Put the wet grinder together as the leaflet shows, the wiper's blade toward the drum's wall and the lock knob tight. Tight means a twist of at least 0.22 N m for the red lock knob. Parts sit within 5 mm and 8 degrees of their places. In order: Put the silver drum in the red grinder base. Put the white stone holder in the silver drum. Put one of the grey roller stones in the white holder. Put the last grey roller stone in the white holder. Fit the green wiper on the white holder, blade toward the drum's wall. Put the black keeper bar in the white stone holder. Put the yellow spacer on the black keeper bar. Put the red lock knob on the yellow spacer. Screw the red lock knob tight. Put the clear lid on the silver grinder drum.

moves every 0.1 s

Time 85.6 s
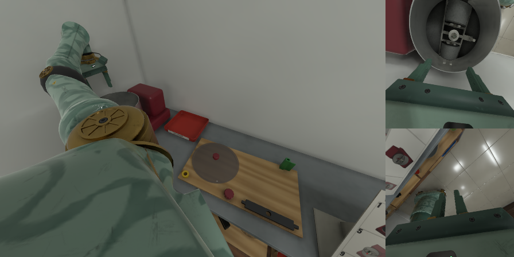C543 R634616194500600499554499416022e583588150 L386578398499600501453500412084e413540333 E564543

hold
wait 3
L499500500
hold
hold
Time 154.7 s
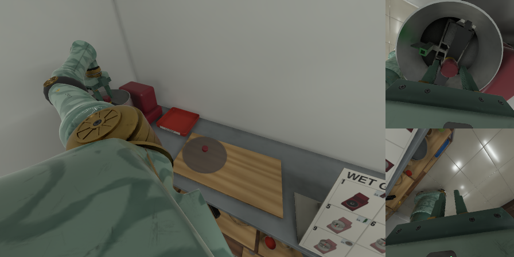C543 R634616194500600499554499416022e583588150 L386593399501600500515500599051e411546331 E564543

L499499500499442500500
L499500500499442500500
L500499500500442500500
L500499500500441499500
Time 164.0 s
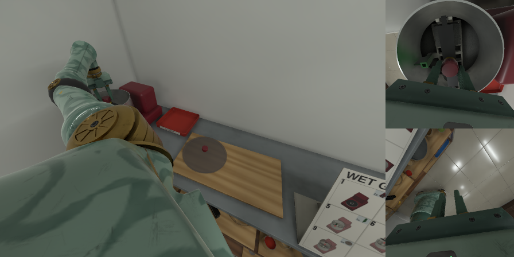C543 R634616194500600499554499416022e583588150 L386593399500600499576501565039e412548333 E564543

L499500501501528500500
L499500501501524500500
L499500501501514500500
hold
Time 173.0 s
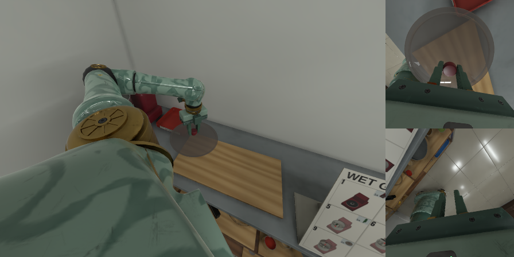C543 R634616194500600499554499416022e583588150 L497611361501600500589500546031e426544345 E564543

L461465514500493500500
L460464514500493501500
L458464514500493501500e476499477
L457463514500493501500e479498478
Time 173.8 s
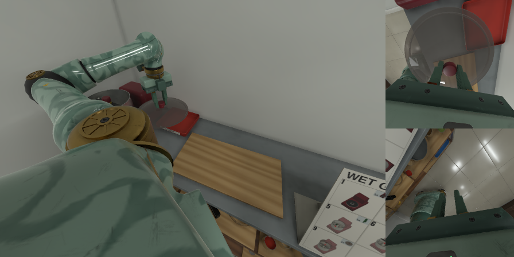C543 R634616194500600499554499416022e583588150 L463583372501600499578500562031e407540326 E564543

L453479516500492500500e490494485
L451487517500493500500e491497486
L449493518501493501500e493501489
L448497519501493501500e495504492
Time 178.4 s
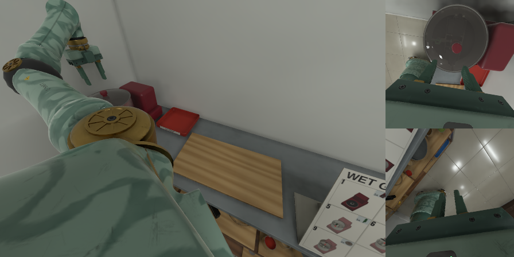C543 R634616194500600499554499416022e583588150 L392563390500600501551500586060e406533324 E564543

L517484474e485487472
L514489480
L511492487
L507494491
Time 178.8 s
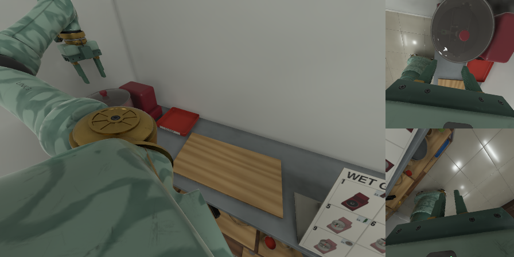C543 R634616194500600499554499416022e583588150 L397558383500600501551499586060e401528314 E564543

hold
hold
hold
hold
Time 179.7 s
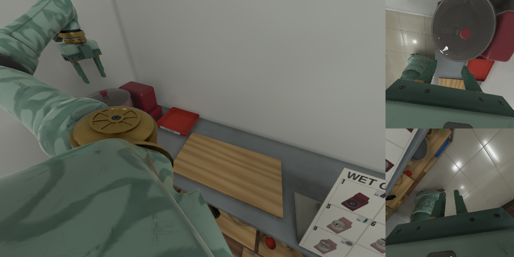C543 R634616194500600499554499416022e583588150 L398558382501600500551500586060e401527313 E564543

done
